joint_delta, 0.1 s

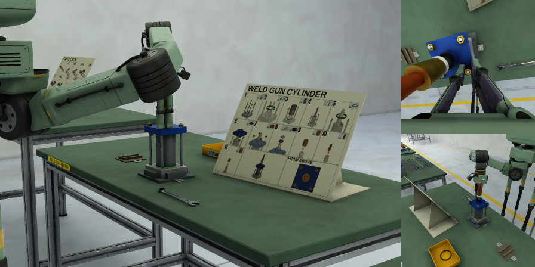R joints 61 104 -68 119 -69 94 75, 635 33 174, 11 10 -99, -21 -97 -12, 13. Torso joints 570. Base. Camera -193 -1353 408, 56 81 -17, 82 -57 0

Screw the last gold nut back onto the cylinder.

R522541479501529459767497 B500500500
